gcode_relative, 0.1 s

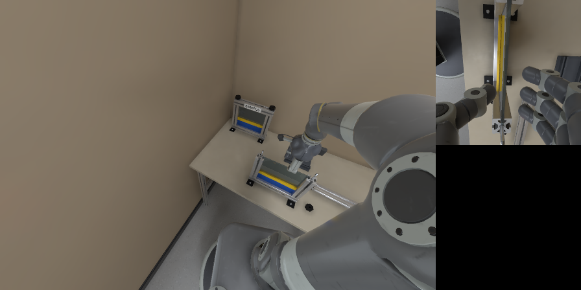R 438 -88 278, 11 -5 -99, 93 -33 12, 32, tips 0 -29 176, 30 27 178, 0 27 178, -30 27 178. Base. Camera 16 172 822, 64 12 -76, 19 -98 0

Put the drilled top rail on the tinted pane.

G91 G1 X-4.7 Y-17.3 Z12.9 A-0.1 B0.1 C-0.2 S39.3
M100 (thumb) 0.0 -1.6 0.0
M100 (index) 0.0 1.3 0.0
M100 (middle) 0.0 1.6 0.0
M100 (ring) 0.0 1.5 -0.5
